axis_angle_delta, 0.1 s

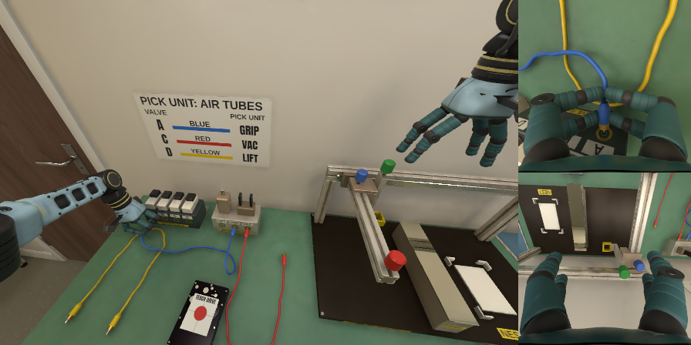R 493 -315 408, 0 0 -100, 0 100 0, 112, tips 19 -66 131, 19 66 131, -19 66 131, -19 -66 131. L 514 431 23, -6 -30 -95, 6 95 -31, 0, tips 19 7 109, 19 -7 109, -19 -12 109, -19 11 108. Base. Camera 140 8 620, 77 7 -63, 9 -100 0

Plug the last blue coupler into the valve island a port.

right position: 0.0 0.0 0.0; thumb: 0.0 0.0 0.0; index: 0.0 0.0 0.0; middle: 0.0 0.0 0.0; ring: 0.0 0.0 0.0
left position: 0.7 0.0 0.0; rotation: 0.59 -0.48 -0.64 0.1; thumb: 0.0 -1.2 -1.0; index: 0.0 1.7 -1.6; middle: 0.0 1.7 -1.4; ring: 0.0 -1.7 -1.5
